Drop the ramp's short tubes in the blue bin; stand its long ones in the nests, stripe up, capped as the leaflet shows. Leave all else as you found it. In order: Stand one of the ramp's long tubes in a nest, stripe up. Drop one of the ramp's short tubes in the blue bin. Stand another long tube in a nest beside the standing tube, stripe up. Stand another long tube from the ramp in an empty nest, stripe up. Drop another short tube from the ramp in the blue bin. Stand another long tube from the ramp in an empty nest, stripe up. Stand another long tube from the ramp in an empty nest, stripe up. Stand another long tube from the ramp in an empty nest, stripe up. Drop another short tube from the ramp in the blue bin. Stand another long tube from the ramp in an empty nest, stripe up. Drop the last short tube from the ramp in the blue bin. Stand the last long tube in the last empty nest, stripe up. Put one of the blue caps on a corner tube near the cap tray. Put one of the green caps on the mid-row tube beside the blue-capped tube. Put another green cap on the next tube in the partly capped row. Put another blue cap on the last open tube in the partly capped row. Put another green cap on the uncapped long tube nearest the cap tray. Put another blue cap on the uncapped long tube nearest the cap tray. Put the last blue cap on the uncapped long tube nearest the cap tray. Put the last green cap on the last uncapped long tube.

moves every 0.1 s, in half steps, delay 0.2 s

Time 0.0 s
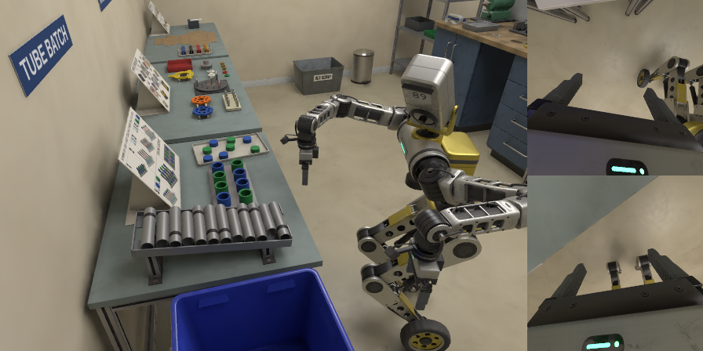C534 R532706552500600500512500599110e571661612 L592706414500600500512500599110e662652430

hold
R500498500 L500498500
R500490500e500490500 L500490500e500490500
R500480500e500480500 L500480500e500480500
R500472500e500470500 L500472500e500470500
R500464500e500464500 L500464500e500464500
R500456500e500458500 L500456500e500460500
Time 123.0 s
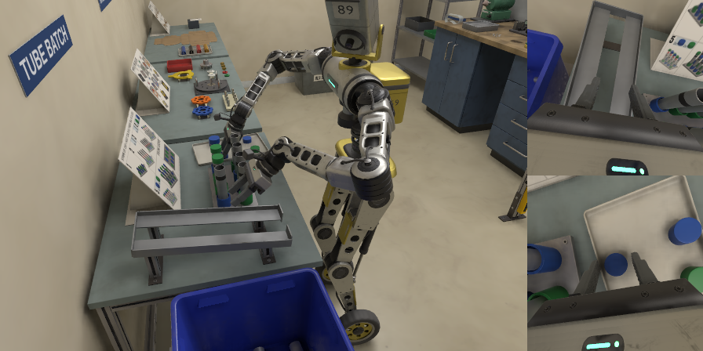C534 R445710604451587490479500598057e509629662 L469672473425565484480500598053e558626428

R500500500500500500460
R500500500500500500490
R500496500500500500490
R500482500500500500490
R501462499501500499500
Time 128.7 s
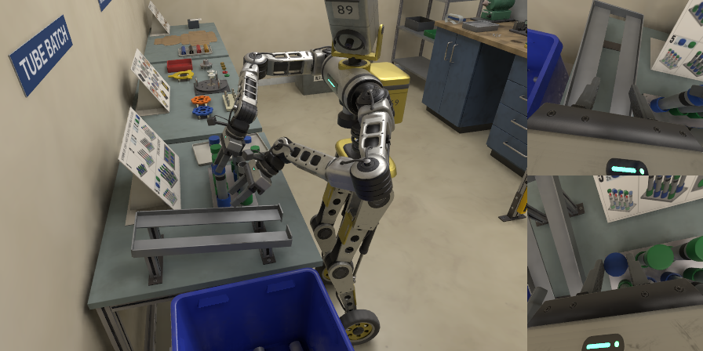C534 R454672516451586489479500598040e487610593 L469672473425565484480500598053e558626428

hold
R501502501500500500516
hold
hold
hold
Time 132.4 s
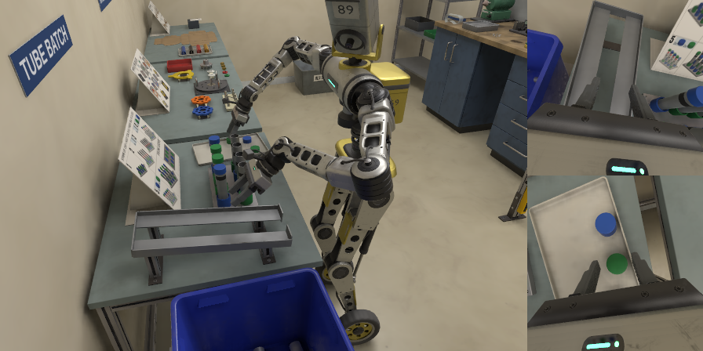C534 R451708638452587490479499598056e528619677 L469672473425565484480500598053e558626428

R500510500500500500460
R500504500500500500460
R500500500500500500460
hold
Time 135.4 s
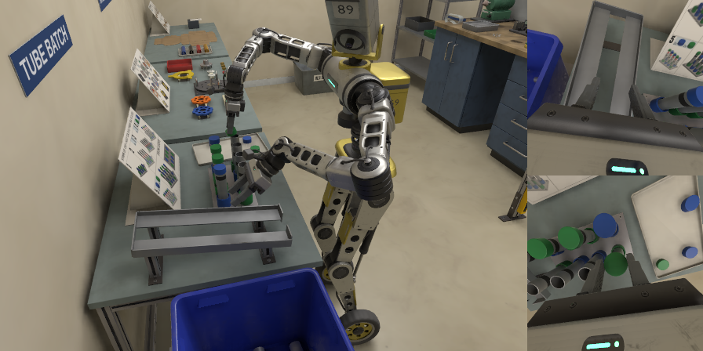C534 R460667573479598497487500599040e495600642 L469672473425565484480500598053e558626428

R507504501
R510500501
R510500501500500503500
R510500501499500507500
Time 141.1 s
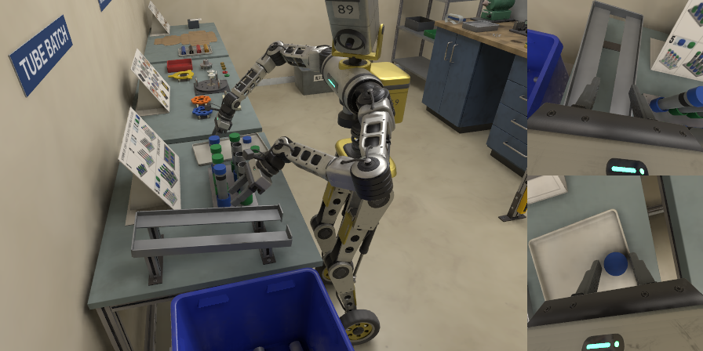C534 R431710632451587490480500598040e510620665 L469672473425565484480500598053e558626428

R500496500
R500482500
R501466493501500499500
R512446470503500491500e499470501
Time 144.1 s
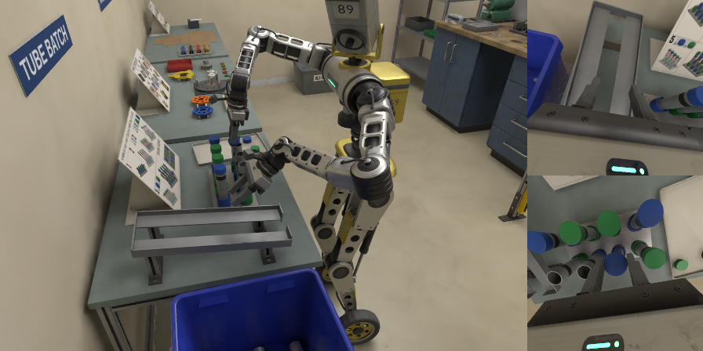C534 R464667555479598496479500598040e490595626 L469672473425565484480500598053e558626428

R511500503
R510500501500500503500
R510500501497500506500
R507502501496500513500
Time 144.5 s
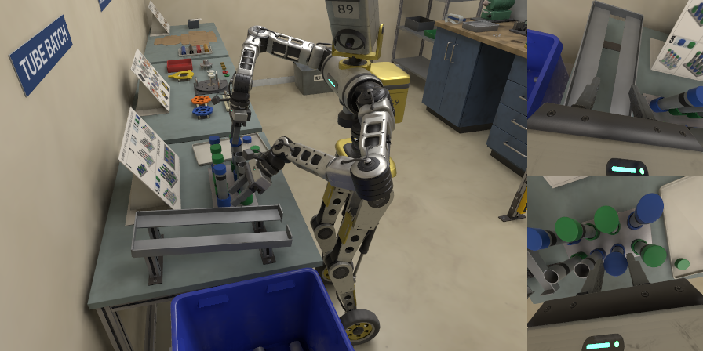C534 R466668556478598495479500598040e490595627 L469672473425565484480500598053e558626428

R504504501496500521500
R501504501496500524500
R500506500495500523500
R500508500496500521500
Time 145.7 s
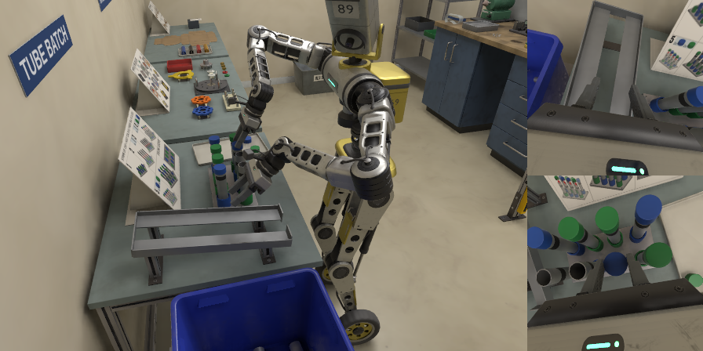C534 R467672556450586489479500598040e490595628 L469672473425565484480500598053e558626428

R500522500
R497502500500500500500
R500500500500500497500
hold
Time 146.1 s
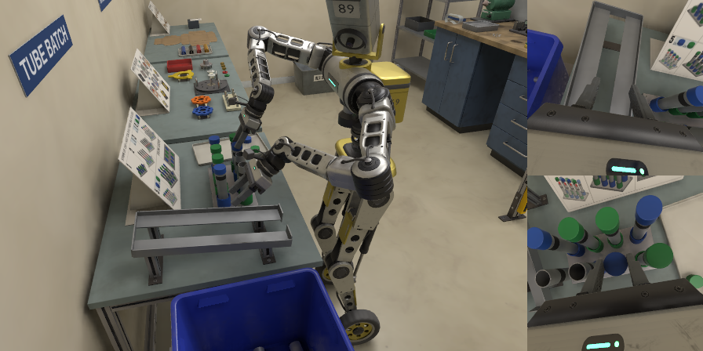C534 R467672556449586489479500598040e490595628 L470672473425564484480500598053e558626428

hold
hold
hold
R500500500500500500516
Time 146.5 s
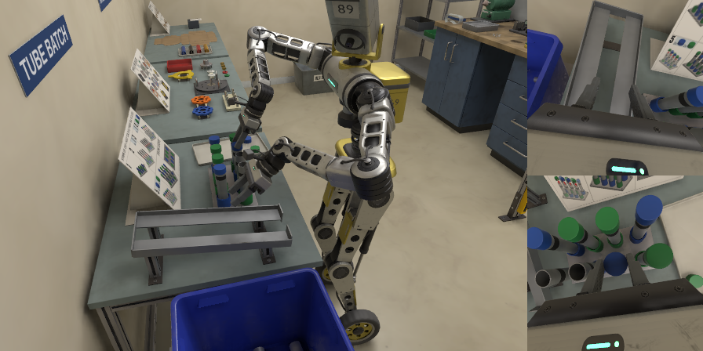C534 R467672556450586489479500598040e490596628 L469672473425565484480500598053e558626428

R501500501
hold
hold
hold
R500490500
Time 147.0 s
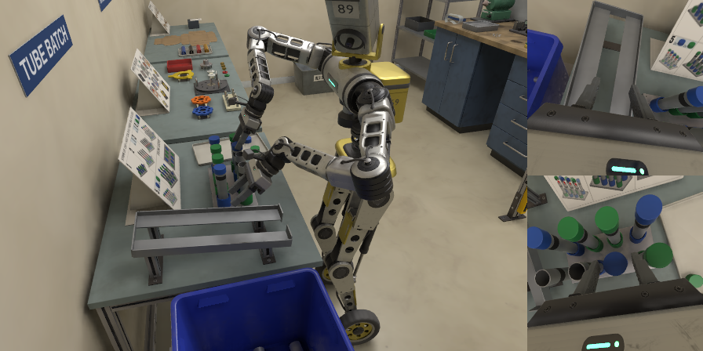C534 R467672556450586489479500598056e490596628 L469672473425565484480500598053e558626428

R501476501
R505466527
R509464563500500497500
R509476595e546490597
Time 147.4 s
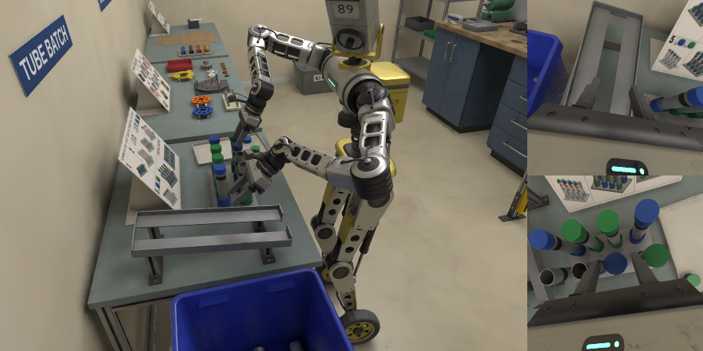C534 R468666560450586489479500598056e492593631 L469672473425565485480500598053e558626428

R510496612e559504609
R508516616e569524613
R505532613
R500548608e579564594
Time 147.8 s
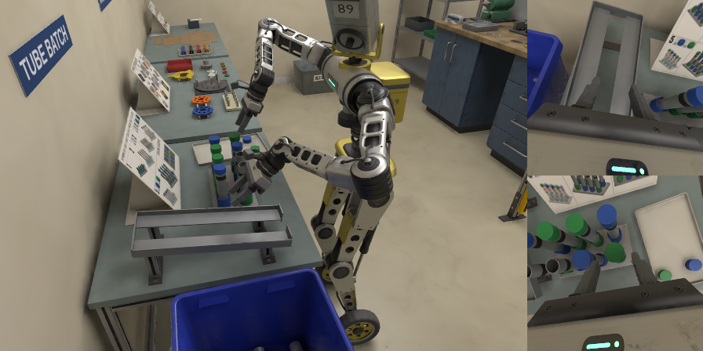C534 R469666582451587489479501598056e505594655 L469672473425565485480500598053e558626428

R497562602e581580580
R497570599e585570567
R499570599e586554555
R502570599
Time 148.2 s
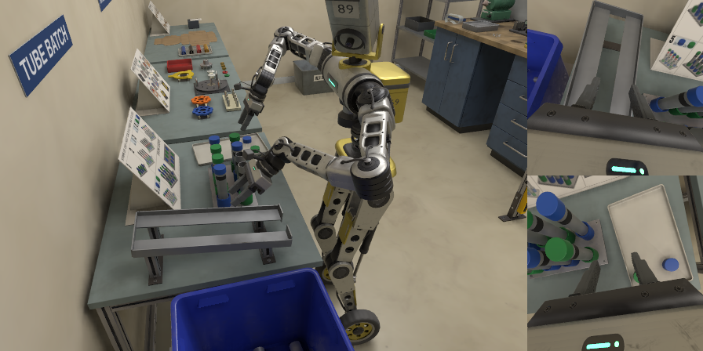C534 R469679605451587489479501598056e523609674 L469672473425565485480500598053e558626428

R502568599
R505564596
R505558590
R506544572
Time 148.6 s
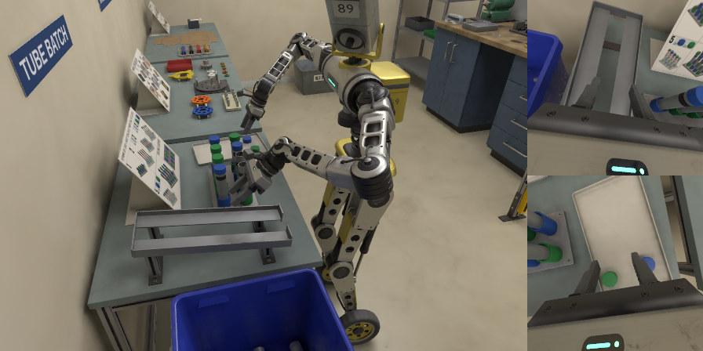C534 R470696629451587489479500598056e540616681 L469672473425565485480500598053e558625428

R504530548
R502516527
R502506510
hold
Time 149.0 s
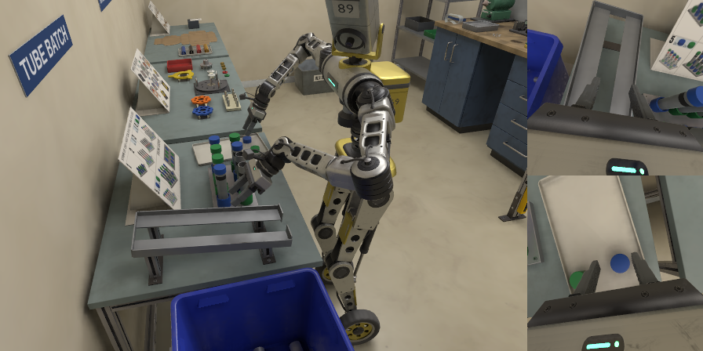C534 R470701638451587489479500598056e546616683 L469672473425565484480500598053e558625428

hold
R499522499501500499500
R496542499
R497542500
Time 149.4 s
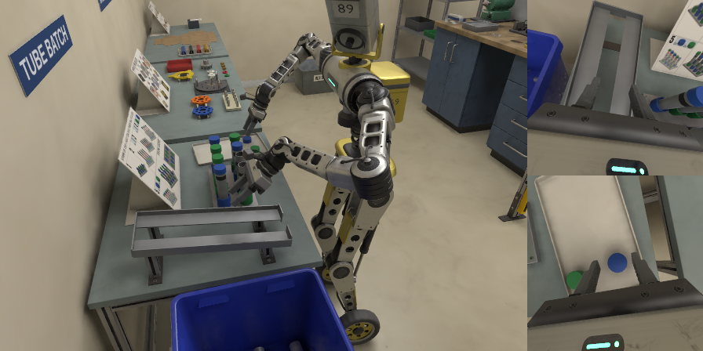C534 R470703639451587490479500598056e544617682 L470672473425564484480500598053e558625428

R500532500
R500522500
R500510500500500500460e500506497
R500504500500500500460
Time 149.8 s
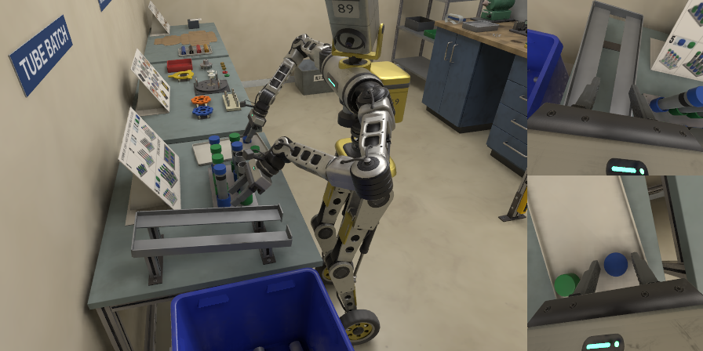C534 R470711639452587490479500598054e539617681 L469672473425565484480500598053e558625428

R501502501500500500460
hold
R500498500
R501484499
R501466490501500496500
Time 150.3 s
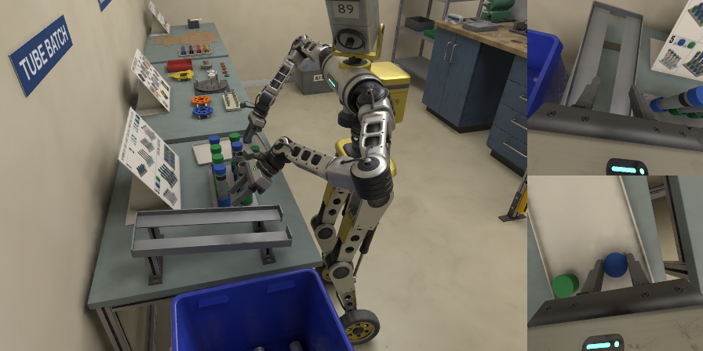C534 R470711639452587490479500598040e540618681 L469672473425565484480500598053e558626428

R506462456505500480500
R511462416508500466500
R515450395508500466500
R516436391504500476500
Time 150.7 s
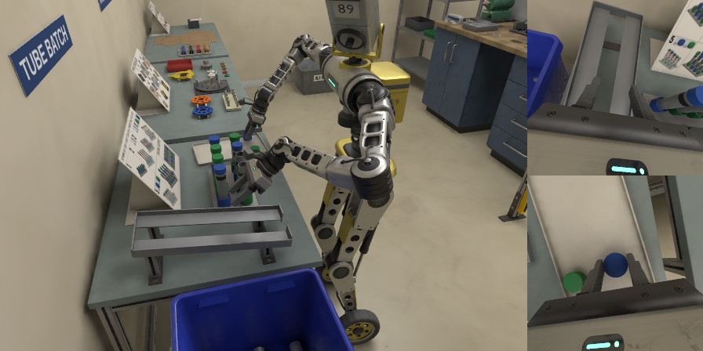C534 R471704632460592492479500598040e534617679 L470672473425564484480500598053e558626428

R515426395503500486500
R512420398503500491500e428472456 Le499500501
R509416401e431466453
R508414402500500497500e434464448
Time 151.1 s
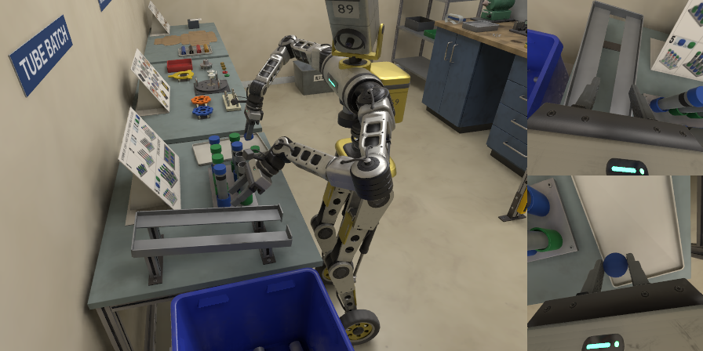C534 R474690608476597495479500598040e517614671 L469672473425565484480500598053e558626428

R506418401e432464435
R503426395e430458420
R496440388e431460401
R490452380
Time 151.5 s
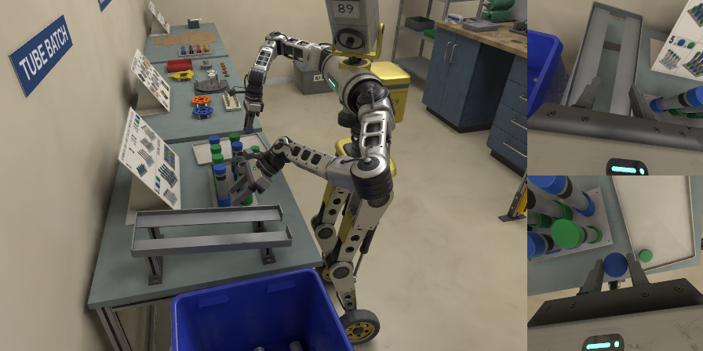C534 R476669583477597496479499598040e502605656 L469672473425565484480500598053e558625428

R483470376500500497500
R477490376
R473510383499498499500e466504385
R472522396499498499500e478512396
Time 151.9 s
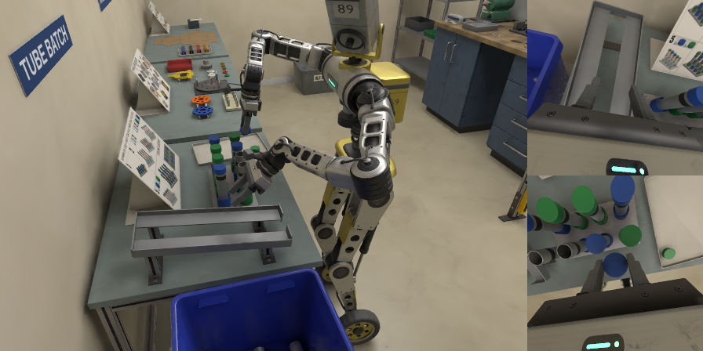C534 R473662560479598497480499598040e489601630 L469672473425565484480500598053e558626428

R476524424e488514425
R482520452
R490512479
hold
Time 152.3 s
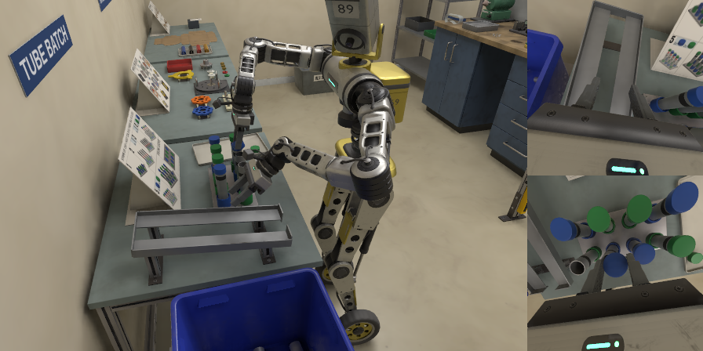C534 R468666539480598496479499598040e486603612 L469672473425565484480500598053e558626428

hold
hold
R500502500
R500506500
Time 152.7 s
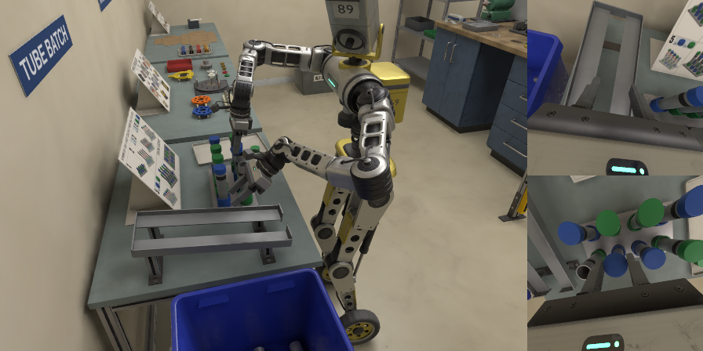C534 R468667538480598496479500598040e486604611 L469672473425565484480500598053e558626428

R501508501
R503510500500500497500
R504508501
R507504501500500500500
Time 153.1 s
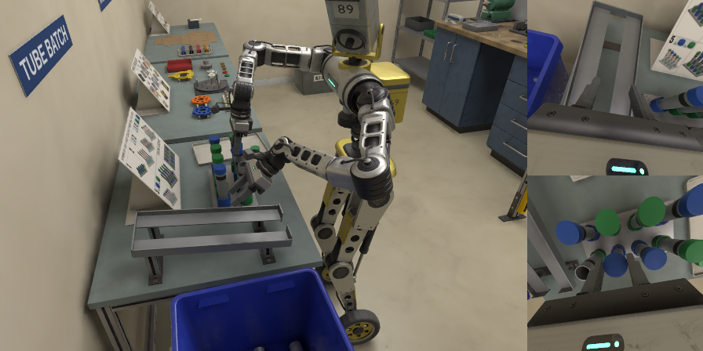C534 R468669538481598496479500598040e486605611 L469672473425565484480500598053e558626428

R511500503
R511500503499500504500
R509500503499500507500
R506502503499500513500
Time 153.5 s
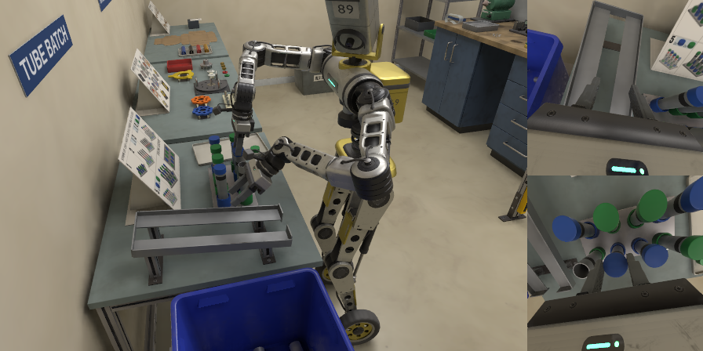C534 R470669538479598495479500598040e486605612 L469672473425565484480500598053e558626428

R504502501496500521500
R503504500495500526500
R500506500493500524500
R499508499495500523500
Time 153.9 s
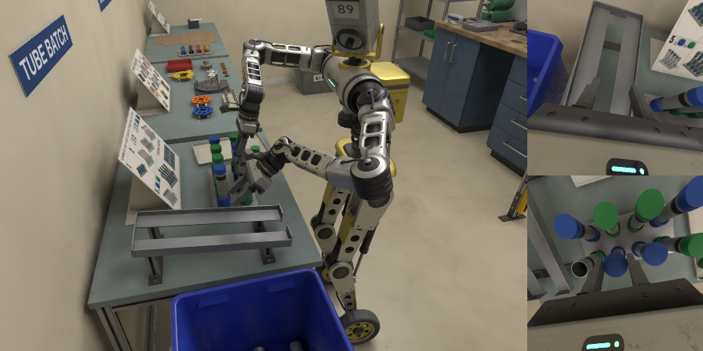C534 R471670539465594493479500598040e486603613 L469672473425565484480500598053e558626428

R499510499496500516500
R499510499499500510500
R497510500499500507500
R500510500
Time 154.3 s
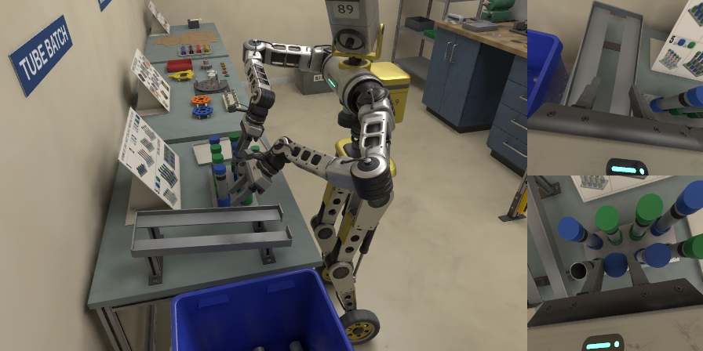C534 R470672538453588490479500598040e486604613 L469672473425565484480500598053e558626428

R500512500e500500494
R500512500
R501514501500500500500
R500520500
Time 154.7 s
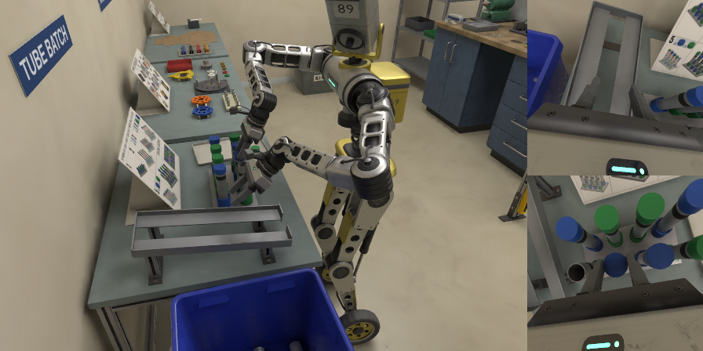C534 R470673538452587490479500598040e486604612 L470672473425564484480500598053e558625428

R500524500
R499500499500500500500
R500500500500500497500
hold
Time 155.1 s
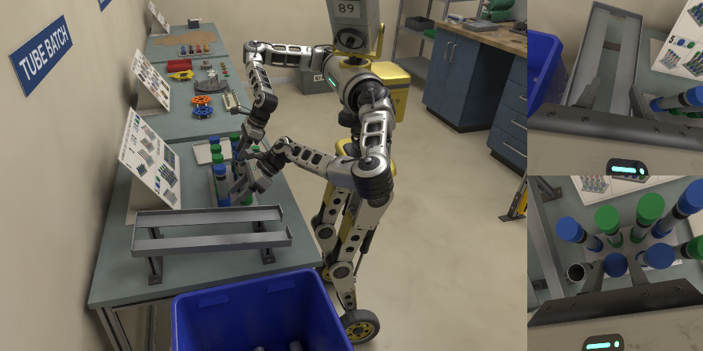C534 R471673538451586490479500598040e486604612 L470672473425564484480500598053e558625428

hold
R500500500
hold
R500500500500500500516
hold
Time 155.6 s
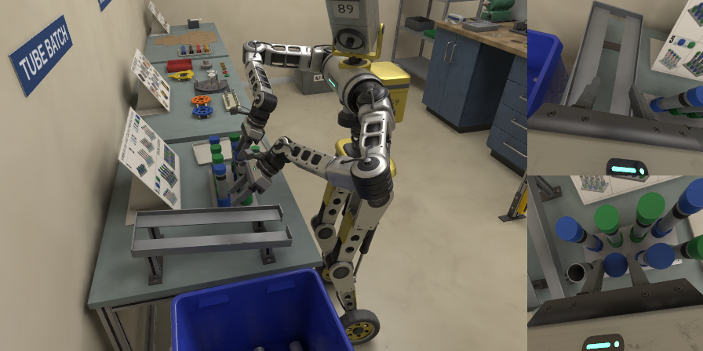C534 R470673538451587490479500598040e486605612 L469672473425565484480500598053e558625428

R500500500501500499500
hold
R500498500
R501482501500498500500
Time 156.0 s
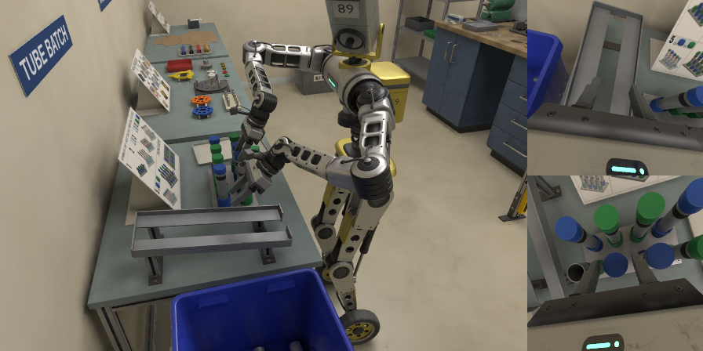C534 R470673538452587490479500598056e486605612 L469672473425565484480500598053e558625428

R503466508500494500500
R512458542500476500500
R523458580500458500500
R527476608499450499500e547484656
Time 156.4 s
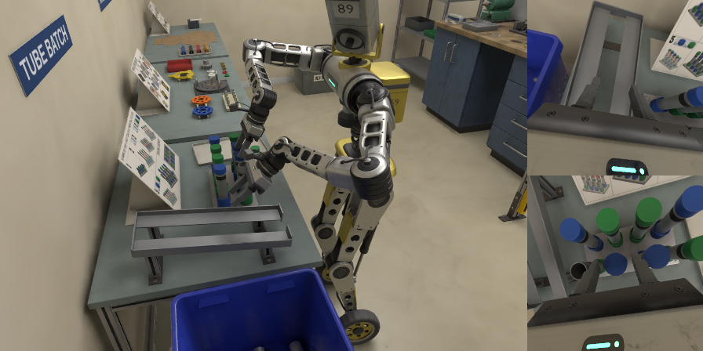C534 R471668540453587488475500597056e487601619 L469672473425565485480500598053e558625428

R525502621500452500500e569504665
R520524624500460500500e588526659
R516540623500468500500e604536641
R511556619500474500500e612540618
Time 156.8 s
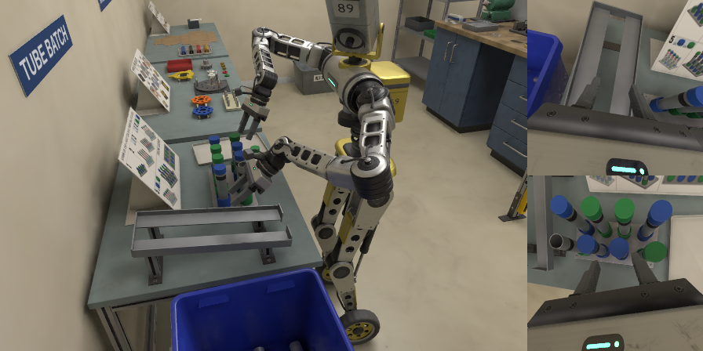C534 R477666568460587470440500580056e502602654 L469672473425565485480500598053e558625428

R510566614500478500500
R508576607501482499500
R508582602501486499500
R508584596500488500500
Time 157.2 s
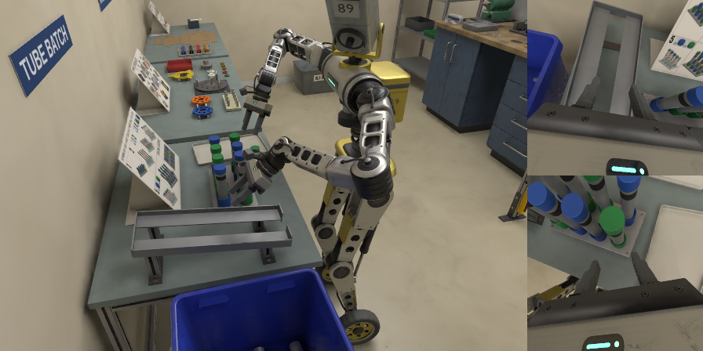C534 R479678590466587464428500569056e526611676 L469672473425565485480500598053e558625428

R508580588501490501500
R506562566501492501500
R504542542
R500520520
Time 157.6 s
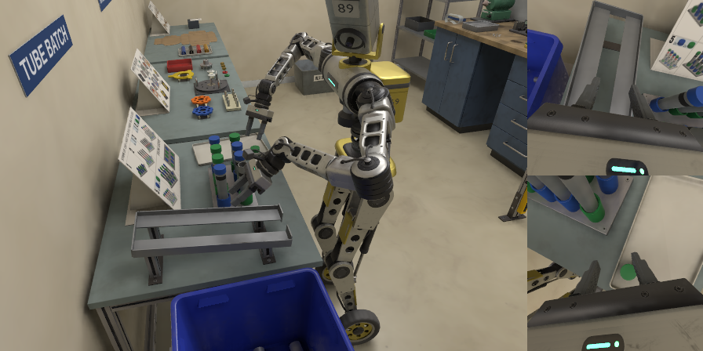C534 R480696610469587461422500563056e540616681 L469672473425565485480500598053e558625428

R500506506501498499500
hold
hold
R499522501
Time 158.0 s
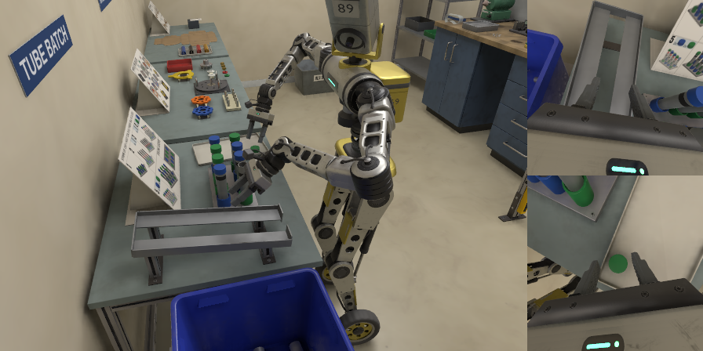C534 R481700614470587461421500561056e540616681 L469672473425565484480500598053e558625428

R499544501500502503500
R500546500e480512492
R500534500500500500500e486512495
R500520500e494510497
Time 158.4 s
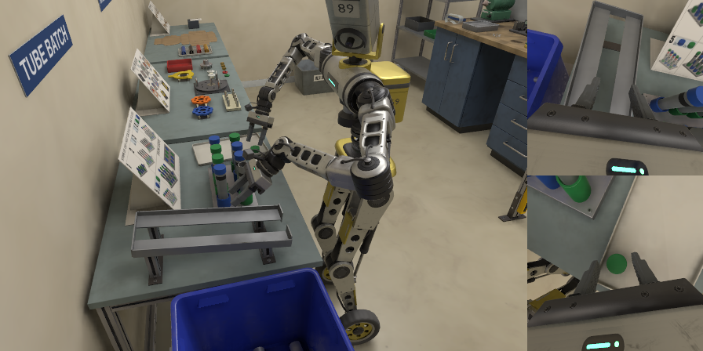C534 R480706614469587461421500562056e536617680 L469672473425565484480500598053e558625428

R499508501500500500460
R500504500500500500460
R500500500500500500460
R500500500500500500490
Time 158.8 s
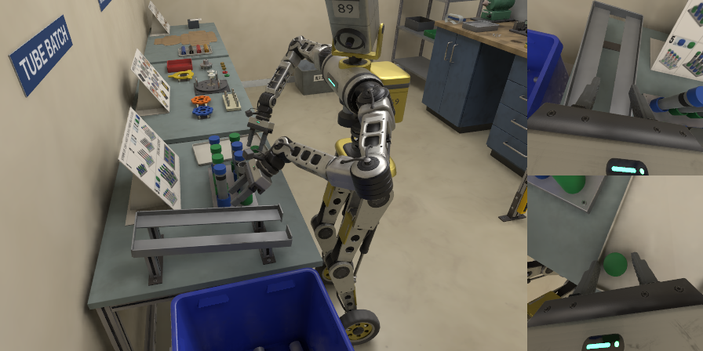C534 R480710615469587461421500562040e535619680 L469672473425565484480500598053e558625428

R500498500500500500490
R500484500500500500490
R500466492503500497500
R500460459514500488500
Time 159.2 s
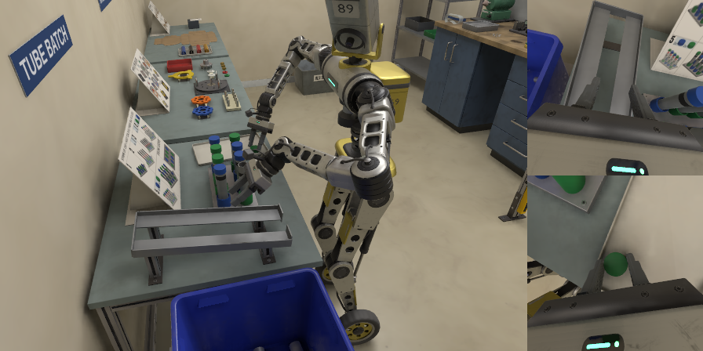C534 R480708614469587461421500562040e536619680 L469672473425565484480500598053e558625428

R500460425525500480500
R498454404528500480500
R500446395524500484500
R506438395515500487500e396478423
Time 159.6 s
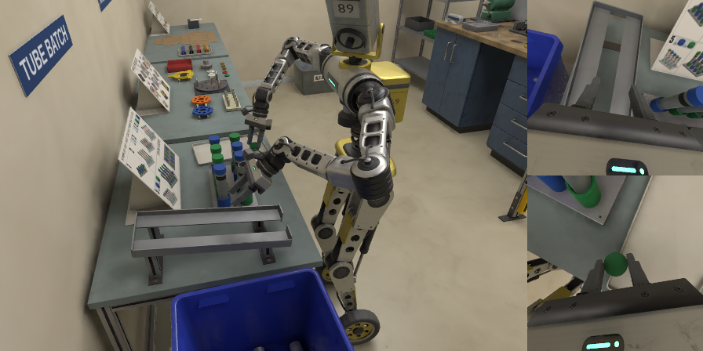C534 R480699600480595475421500562040e521618673 L469672473425565484480500598053e558625428

R508432397510500493500e410470420
R508426399507500496500e426466421
R508422402e439464419
R506422401e447460413
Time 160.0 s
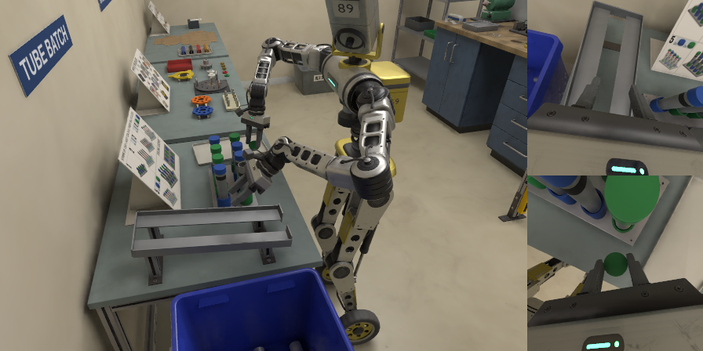C534 R482684577486598484421499562040e501612655 L469672473425565484480500598053e557625428

R505424399e454460406
R499432394e461462402
R493444388
R482460383
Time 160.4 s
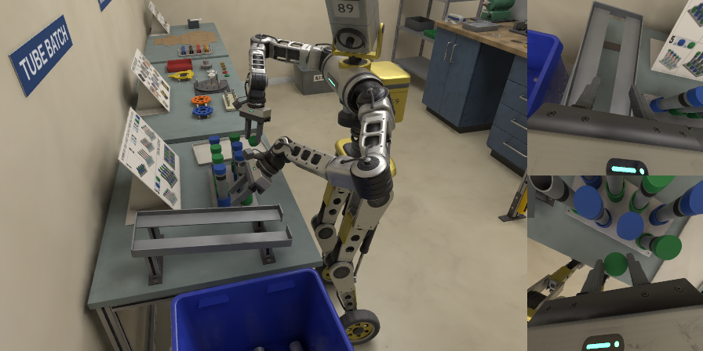C534 R483667554486598484421499562040e491603635 L469672473425565484480500598053e557625428

R475478382499500499500
R468502389
R464518402e498512401
R469522429
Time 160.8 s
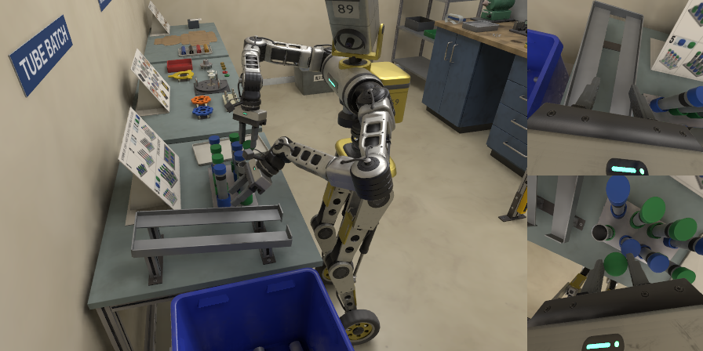C534 R477662526488598484421500562040e486602609 L469672473425565484480500598053e558626428

R478518457
R487512482
hold
hold
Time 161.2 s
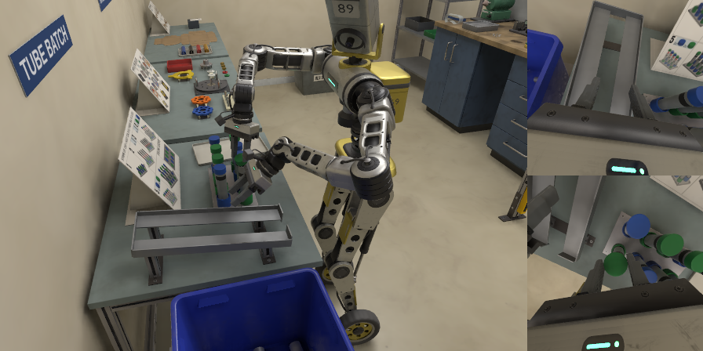C534 R473665517488598484421500562040e487605598 L469672473425565484480500598053e558625428

hold
R499502501
R499506501
R501510501
R501510501500498500500
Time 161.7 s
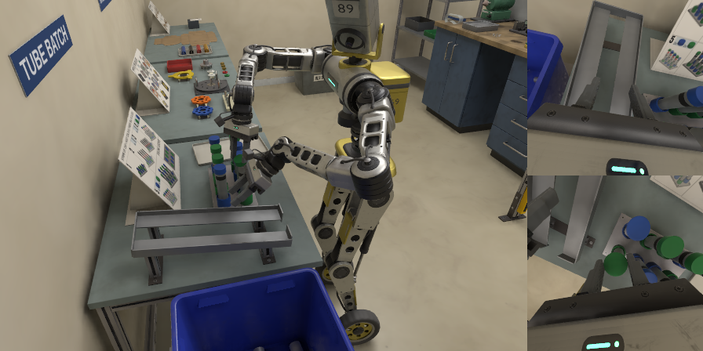C534 R473666518487598484421500562040e487605598 L469672473425565484480500598053e558625428

R502508504
R504504507
R507502510
R506500508497500503500
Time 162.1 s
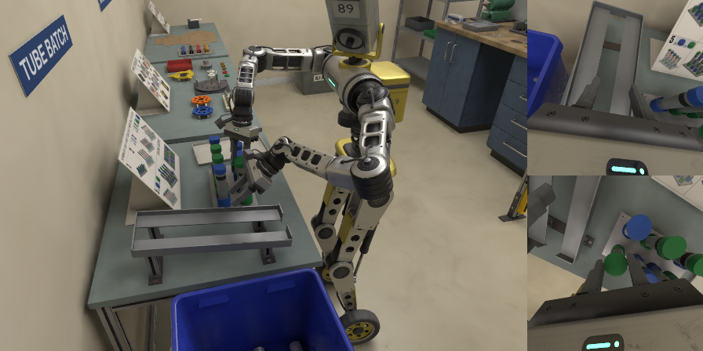C534 R473668518487598484421500561040e487606599 L469672473425565484480500598053e558625428

R506500508496500504500
R504500507493500507500
R503502503486500512500
R503504503481500515500
